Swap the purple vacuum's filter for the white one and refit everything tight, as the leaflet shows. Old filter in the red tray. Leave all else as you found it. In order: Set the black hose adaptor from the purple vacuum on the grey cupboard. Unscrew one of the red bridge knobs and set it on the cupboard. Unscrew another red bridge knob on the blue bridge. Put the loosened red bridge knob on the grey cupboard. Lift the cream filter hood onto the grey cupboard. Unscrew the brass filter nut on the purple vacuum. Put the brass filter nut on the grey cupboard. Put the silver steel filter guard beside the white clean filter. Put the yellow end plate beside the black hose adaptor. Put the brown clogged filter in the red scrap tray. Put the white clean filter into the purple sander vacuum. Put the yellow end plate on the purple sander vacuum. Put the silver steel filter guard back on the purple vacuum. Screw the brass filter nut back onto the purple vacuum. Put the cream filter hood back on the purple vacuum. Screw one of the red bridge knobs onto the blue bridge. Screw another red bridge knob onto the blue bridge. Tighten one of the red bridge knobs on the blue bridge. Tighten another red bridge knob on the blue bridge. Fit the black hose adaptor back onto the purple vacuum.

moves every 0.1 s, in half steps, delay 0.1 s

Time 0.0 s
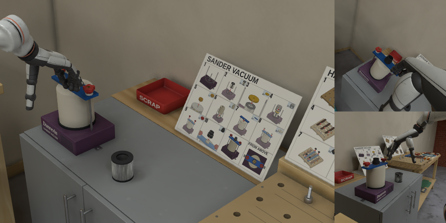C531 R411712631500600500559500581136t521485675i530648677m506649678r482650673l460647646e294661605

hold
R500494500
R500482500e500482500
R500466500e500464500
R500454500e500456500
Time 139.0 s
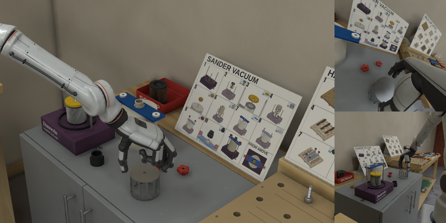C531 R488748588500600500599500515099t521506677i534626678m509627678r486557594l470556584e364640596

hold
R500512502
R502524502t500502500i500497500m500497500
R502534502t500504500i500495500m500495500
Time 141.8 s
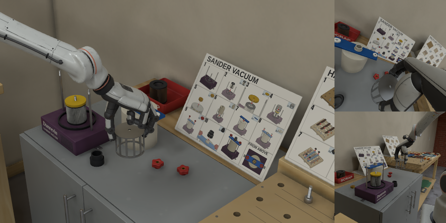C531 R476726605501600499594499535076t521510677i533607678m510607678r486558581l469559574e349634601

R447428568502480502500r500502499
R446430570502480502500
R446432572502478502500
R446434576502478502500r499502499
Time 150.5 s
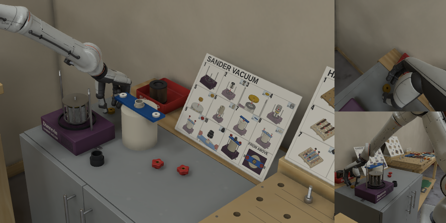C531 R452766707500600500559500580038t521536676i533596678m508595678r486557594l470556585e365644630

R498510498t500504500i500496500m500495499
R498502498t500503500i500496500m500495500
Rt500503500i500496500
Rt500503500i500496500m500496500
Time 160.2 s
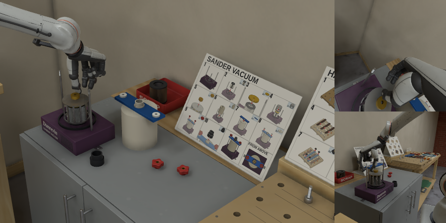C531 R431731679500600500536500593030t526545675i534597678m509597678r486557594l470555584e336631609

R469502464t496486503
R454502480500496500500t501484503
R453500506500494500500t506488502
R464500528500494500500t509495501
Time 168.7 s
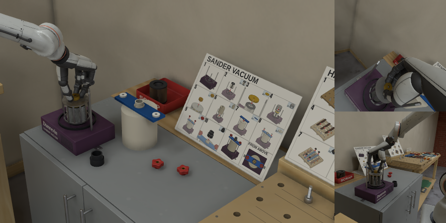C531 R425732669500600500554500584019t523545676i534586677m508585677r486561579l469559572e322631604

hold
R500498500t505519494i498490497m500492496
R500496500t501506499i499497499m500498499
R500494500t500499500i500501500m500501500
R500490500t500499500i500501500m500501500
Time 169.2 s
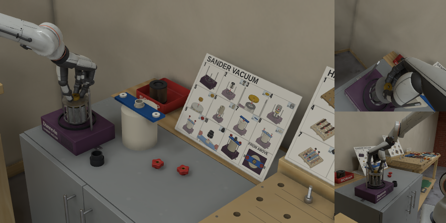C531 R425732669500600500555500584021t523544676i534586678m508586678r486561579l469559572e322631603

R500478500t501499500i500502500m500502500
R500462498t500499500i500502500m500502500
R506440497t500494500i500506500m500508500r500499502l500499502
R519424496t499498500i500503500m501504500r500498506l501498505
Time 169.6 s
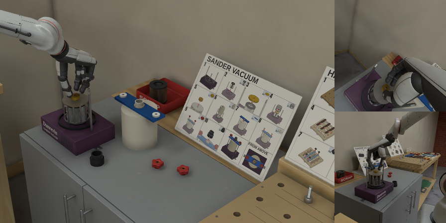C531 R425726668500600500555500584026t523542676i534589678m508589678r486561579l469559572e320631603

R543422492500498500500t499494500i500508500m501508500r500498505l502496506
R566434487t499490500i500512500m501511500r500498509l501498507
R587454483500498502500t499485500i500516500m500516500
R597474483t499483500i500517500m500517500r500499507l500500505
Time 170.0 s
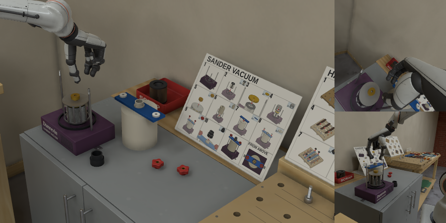C531 R436710667500600500554499584047t522532676i534601678m509601678r486558588l470556580e324631604

R603494481500498500500t500482500i500517500m500517500r500500503
R605506482t500482500i500517500m500517500r500500502
R603520481500498498500t500482500i500517500m500517500l501500502
R595528480500498498500t500483500i500517500m500517500
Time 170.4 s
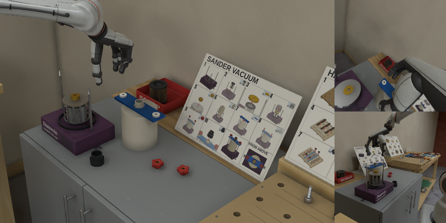C531 R458709663499600500553501585093t521509677i534623678m509624678r486557593l469556583e344633609

R591540482t500483500i500517500m500517500
R583548483t500485499i499512501m500516500
R560550490501498496500m500510500
R537548493i500504499
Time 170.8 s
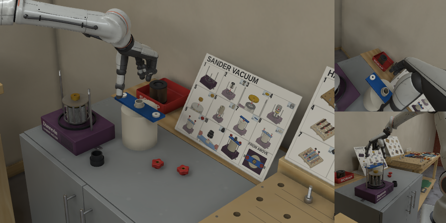C531 R478718660499600500552501586136t521488676i534644678m509646678r486557593l470556585e363639611

R515536496i500503499
R502522498
R498508500i500501500
hold
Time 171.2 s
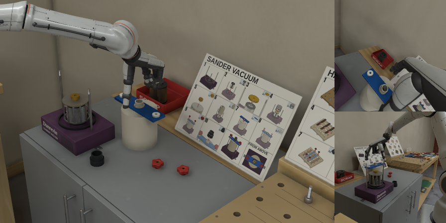C531 R481725659500600500551500586136t521486676i534647677m509648678r486557593l470556585e369643612

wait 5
R496498499
hold
hold
hold
R496510499
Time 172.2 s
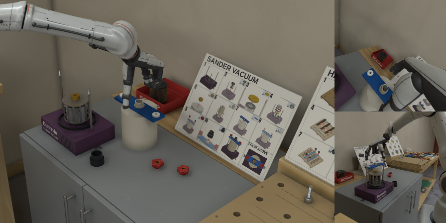C531 R481725659500600500551500586136t521486676i534648677m509648678r486557593l470556585e369642612

R496524499
R496540501
R496548501
R496548499
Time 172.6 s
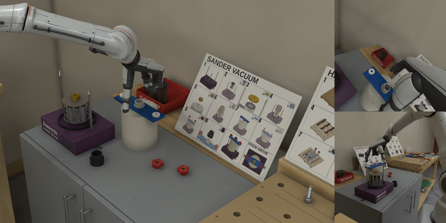C531 R481730659500600500551500586136t521486676i534648677m509648678r486557593l470556585e369643612

R498540498500500500500t500505501i500496501m500497500
R498526498t500507501i500493501m500495500
R498514500t500507501m500495500
R498506500t500505500i500496500m500495500
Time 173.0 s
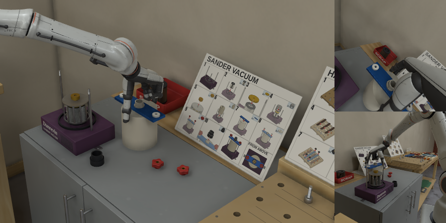C531 R481740659500600500551500586129t521492677i533641679m509644678r486557593l470556585e372644612

Rt500504500i500497500m500495500
Rt500503500i500497500m500495500
Rt500504500i500497500m500495500
Rt500499500i500502500m500495500
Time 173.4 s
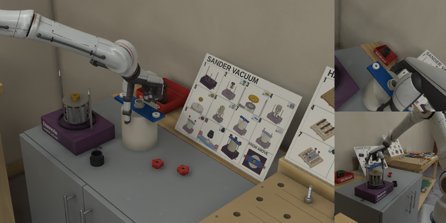C531 R481741659500600500551500586121t522496677i533638678m509638678r486557593l470556585e372644612

Rt500506501i500498500m500497500l500500499
R496496499t500520502i500491501m500491500r500500497l500500497
Rt501535501i499483502m500485500r500500496l501500496
Rt501537500i499483502m500482499r500500496l501501496
Rt501537500i499482502m500481499r500500496l501501496
R498494500r500500496l501501496
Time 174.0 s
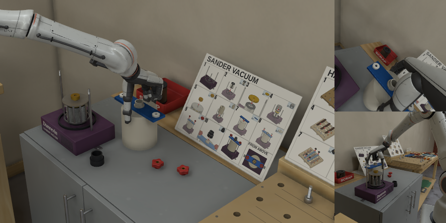C531 R481741659500600500551500586116t521499677i534637678m509637678r486557590l470556581e372644612

R498480500r499501496
R498460500r499501496l500501497
R498430500
R498406500t502536500r500501496l500501497
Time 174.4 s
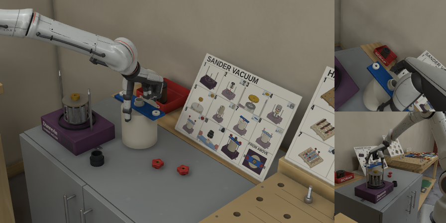C531 R481738659500600500551500586116t521500677i534637678m509637678r486558585l470557576e371644612

R494392501
R490390503r500501497l500501498
R481388504r499502498l500501498
R473392503
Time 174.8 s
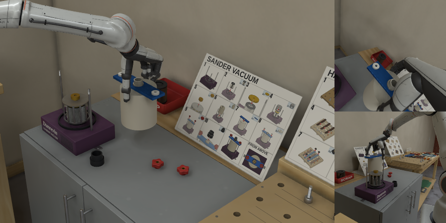C531 R480717660500600500551500586116t522499677i534637678m509637678r486559581l469559573e366641611

R463394505
R455396508
R442402511
R430412511
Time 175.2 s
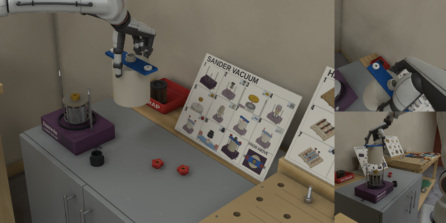C531 R473695661501600500551500586116t522499677i534637678m509637678r485560580l469559572e359637611

R420424514
R411436515
R403450515
R399466517
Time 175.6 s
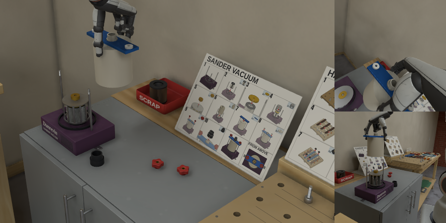C531 R456680663501600500551499586116t522499677i534637678m509637678r485560580l469559572e344633609

R395488516
R395508516
R411536515
R428560513
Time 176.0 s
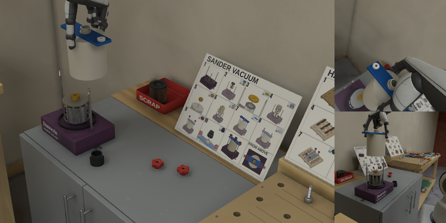C531 R435677667501600500551499586116t522499677i534637678m509637678r485560580l469559572e325631605

R459582507
R484594502
R498600500
R500596498
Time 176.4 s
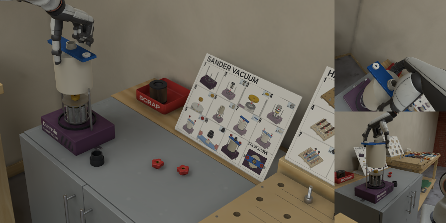C531 R425694668501600500551500586116t522499677i534637678m509636678r485560580l469559572e316631601

R498582498
R498560498
R498538498
R500522498
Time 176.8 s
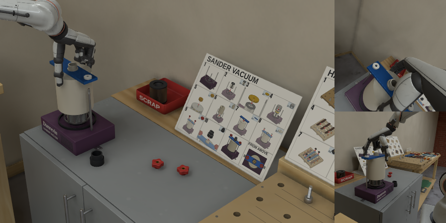C531 R425713668500600500551500586116t522499677i534637678m509636678r485560580l469559572e317631602

R500506498
hold
hold
hold
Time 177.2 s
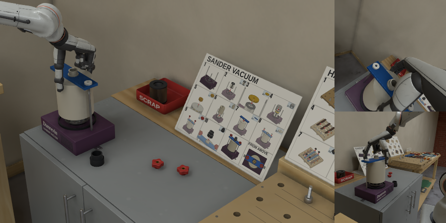C531 R425716668500600500551500586116t522499677i534637678m509636678r485560580l469559572e318631602

hold
hold
R500496500
hold
hold
R500496498
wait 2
R500496500
R500504500e500508500
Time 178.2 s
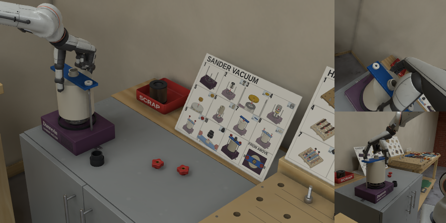C531 R425716668500600500551500586116t522499677i534637678m509636678r485560580l469559572e318631602

R498514500e500520500
R498520500e498526500
R498510500e500518500
hold
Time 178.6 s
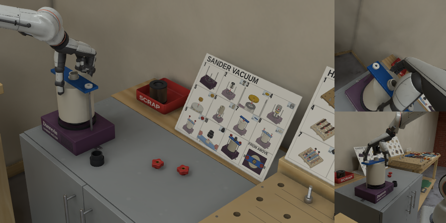C531 R425720668500600500551500586116t522499677i534637678m509636678r485560580l469559572e318635602

R500494498
hold
hold
hold
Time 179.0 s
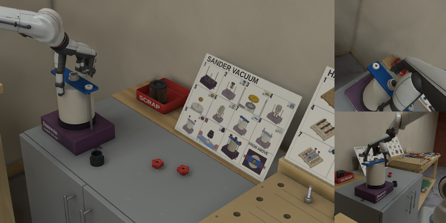C531 R425720668500600500551500586116t522499677i534637678m509636678r485560580l469559572e318635602

hold
R498496500500500502500
hold
hold
R500494500
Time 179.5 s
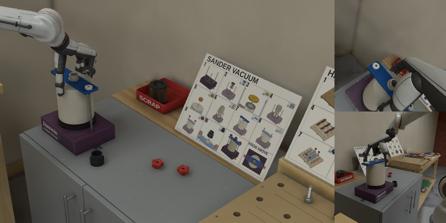C531 R425721668499600500551501586116t522499677i534637678m509636678r485560580l469559572e318635602

hold
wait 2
R498500498
R498512498e500516500
R500524500e500530500
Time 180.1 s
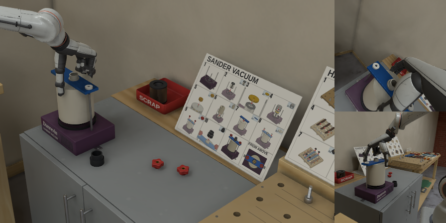C531 R425721668499600500551501586116t522499677i534637678m509636678r485560580l469559572e319635602

R500526500e500534500
R500514500e500522500
hold
hold
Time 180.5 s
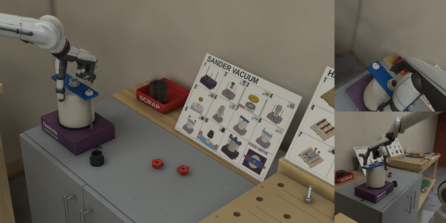C531 R425726668499600500551500586116t522499677i534637678m509636678r485560580l469559572e319641602

hold
hold
R498500498t500527501i498486502m500486500r500501500
Rt500509501i499495501m500495500
R500496500t500499500i500501500m500501500r500499500
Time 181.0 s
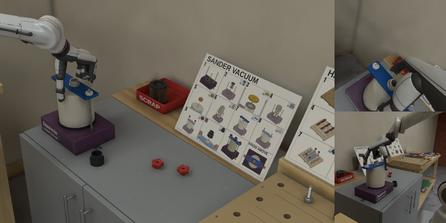C531 R425726668499600500551500586116t522499677i534637678m509637678r486560580l469559572e318641602

R500492500t500499500i500501500m500501500r500499500
R500476498t500499500i500502500m500502500
R500460498500500498500t500499500i500502500m500502500
R500444498t500494500i500505500m500506500r500500502l500499502
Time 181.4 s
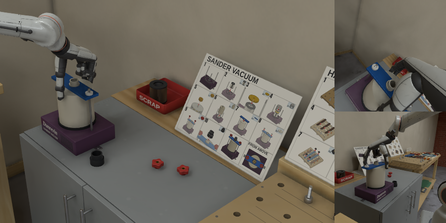C531 R425723668500600500551500586121t522497677i534639678m509639678r486559580l469559572e318641602

R505438495500502500500t500490499m500509500r500497504
R528446484500508500500i500505500m500507500r500498508l500499506
R553468469500512502500i500503499l502496506
R574494455500516502500t499498499r500500504l501498507
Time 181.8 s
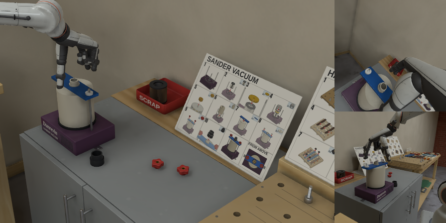C531 R429711666501600500554499584136t522487676i534646678m509647678r486557586l469558577e317641602

R585512449500518500500t499504501i500499500m500497500r500500507l501499507
R590524445500520500500t499510501i500496499m500491500
R590528443498520500500t500514501i500494499m500488500
R590534445498520498500t500511500m500488500
